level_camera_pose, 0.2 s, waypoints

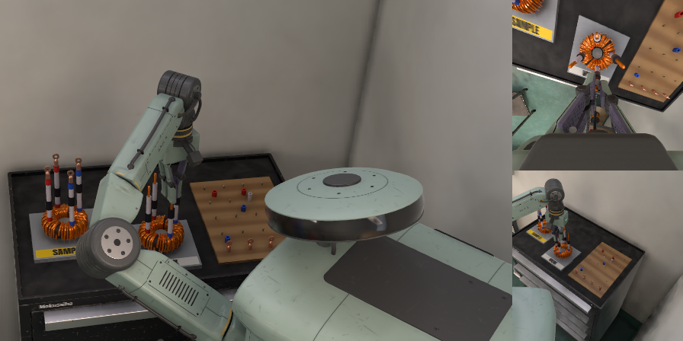R -69 1076 1479, 0 100 0, 81 0 58, 6. Base. Camera 1244, 6 56 83, 99 -10 0
R483769620500600500581500558006 B500500500

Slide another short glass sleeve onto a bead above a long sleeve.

R483773620500600500581500559000
